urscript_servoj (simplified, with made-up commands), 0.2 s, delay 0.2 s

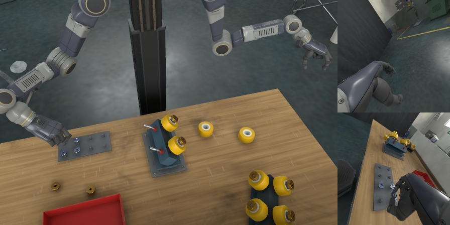R joints 85 38 -51 74 71 -103 -88, 366 -431 58, 1 8 -100, 50 87 7, 8, tips 18 30 107, 18 62 108, 7 44 64, -10 42 58, -22 41 52. L joints 92 23 -18 85 23 -58 -15, 266 698 81, 19 16 -97, -49 -84 -23, 62, tips 15 -8 124, 24 -85 125, 6 -85 125, -10 -40 67, -21 -39 59. Torso joints 665. Base. Camera 1009 -188 870, -63 16 -76, 26 97 0
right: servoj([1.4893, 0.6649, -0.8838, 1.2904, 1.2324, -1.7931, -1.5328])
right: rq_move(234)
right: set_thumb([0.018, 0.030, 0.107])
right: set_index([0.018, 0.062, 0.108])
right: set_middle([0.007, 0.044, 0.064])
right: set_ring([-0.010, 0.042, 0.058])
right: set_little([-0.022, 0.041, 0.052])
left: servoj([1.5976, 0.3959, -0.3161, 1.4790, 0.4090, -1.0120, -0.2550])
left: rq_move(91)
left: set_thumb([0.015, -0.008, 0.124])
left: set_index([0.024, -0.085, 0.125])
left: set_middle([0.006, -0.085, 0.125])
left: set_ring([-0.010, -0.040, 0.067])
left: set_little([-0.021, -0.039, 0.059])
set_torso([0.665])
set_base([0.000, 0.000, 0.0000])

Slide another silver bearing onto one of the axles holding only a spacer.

right: servoj([1.4894, 0.6165, -0.8524, 1.4087, 1.2295, -1.7966, -1.2925])
right: rq_move(255)
right: set_thumb([0.018, 0.033, 0.105])
right: set_index([0.019, 0.057, 0.106])
right: set_middle([0.007, 0.045, 0.064])
right: set_ring([-0.010, 0.041, 0.058])
right: set_little([-0.021, 0.041, 0.052])
left: rq_move(90)
left: set_thumb([0.015, -0.009, 0.124])
left: set_index([0.024, -0.084, 0.125])
left: set_ring([-0.010, -0.040, 0.066])
set_base([0.000, 0.000, -0.0001])
